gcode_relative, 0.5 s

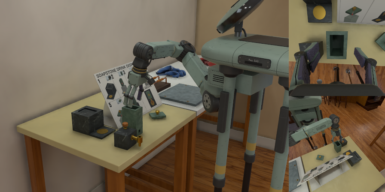R 531 239 175, 20 5 -98, 20 -98 -1, 84. Base. Camera -508 1244 718, 65 -68 -34, -72 -69 0

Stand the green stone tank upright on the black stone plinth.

G91 G1 X4.4 Y1.1 Z-25.0 A0.0 B0.0 C-0.2 S83.9
